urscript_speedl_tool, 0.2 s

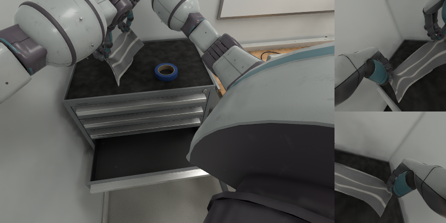R -201 399 862, -3 100 2, -93 -4 37, 0, tips 22 55 150, 29 70 154, 6 65 152. L -253 402 636, -2 100 7, 91 4 -41, 0, tips 25 -57 150, 30 -74 156, 5 -63 152. Camera 1517, 0 77 64, 100 0 0

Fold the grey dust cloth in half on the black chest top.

speedl(in_tool([-0.014, -0.110, -0.022, 0.00, 0.00, 0.00]), a=5) # right
rq_move(255) # right
set_thumb([0.000, 0.000, 0.000]) # right
set_index([0.000, 0.000, 0.000]) # right
set_middle([0.000, 0.000, 0.000]) # right
speedl(in_tool([0.023, 0.097, -0.024, 0.00, 0.00, 0.00]), a=5) # left
rq_move(255) # left
set_thumb([0.000, 0.000, 0.000]) # left
set_index([0.000, 0.000, 0.000]) # left
set_middle([0.000, 0.000, 0.000]) # left
